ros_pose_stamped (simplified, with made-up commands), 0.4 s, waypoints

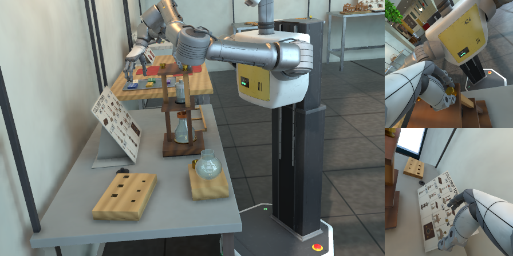R 441 -520 315, 0 0 -100, 92 39 0, 89, tips 10 -1 133, 26 104 135, 7 104 135, -11 44 71. L 344 -181 404, 0 0 -100, 100 -3 0, 15, tips 16 -35 133, 27 -66 136, 6 -66 134, -11 -46 60. Base. Camera 1034 1279 727, -41 -84 -35, -89 46 -7
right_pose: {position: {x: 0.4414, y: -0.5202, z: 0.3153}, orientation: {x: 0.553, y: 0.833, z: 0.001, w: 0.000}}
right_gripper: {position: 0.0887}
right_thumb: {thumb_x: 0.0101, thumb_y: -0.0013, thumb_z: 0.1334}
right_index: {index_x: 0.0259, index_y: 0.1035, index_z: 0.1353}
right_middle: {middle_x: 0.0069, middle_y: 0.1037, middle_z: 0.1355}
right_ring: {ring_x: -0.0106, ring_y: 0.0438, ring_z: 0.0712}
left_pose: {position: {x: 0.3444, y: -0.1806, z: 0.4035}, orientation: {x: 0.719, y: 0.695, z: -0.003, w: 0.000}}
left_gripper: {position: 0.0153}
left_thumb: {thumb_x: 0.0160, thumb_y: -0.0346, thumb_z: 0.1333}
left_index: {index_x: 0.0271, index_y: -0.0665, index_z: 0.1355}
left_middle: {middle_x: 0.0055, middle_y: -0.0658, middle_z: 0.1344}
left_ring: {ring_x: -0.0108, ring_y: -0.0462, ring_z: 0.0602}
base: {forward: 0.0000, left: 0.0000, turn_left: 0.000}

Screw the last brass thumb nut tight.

right_pose: {position: {x: 0.4412, y: -0.5193, z: 0.3161}, orientation: {x: 0.553, y: 0.833, z: 0.000, w: 0.000}}
right_gripper: {position: 0.0889}
right_thumb: {thumb_x: 0.0104, thumb_y: -0.0013, thumb_z: 0.1334}
right_index: {index_x: 0.0263, index_y: 0.1036, index_z: 0.1353}
right_middle: {middle_x: 0.0068, middle_y: 0.1041, middle_z: 0.1354}
right_ring: {ring_x: -0.0107, ring_y: 0.0438, ring_z: 0.0713}
left_pose: {position: {x: 0.3444, y: -0.1806, z: 0.4055}, orientation: {x: 0.571, y: 0.821, z: 0.001, w: 0.000}}
left_gripper: {position: 0.0175}
left_thumb: {thumb_x: 0.0160, thumb_y: -0.0335, thumb_z: 0.1333}
left_index: {index_x: 0.0271, index_y: -0.0675, index_z: 0.1356}
left_middle: {middle_x: 0.0054, middle_y: -0.0668, middle_z: 0.1344}
left_ring: {ring_x: -0.0108, ring_y: -0.0455, ring_z: 0.0605}
base: {forward: -0.0002, left: -0.0007, turn_left: 0.000}
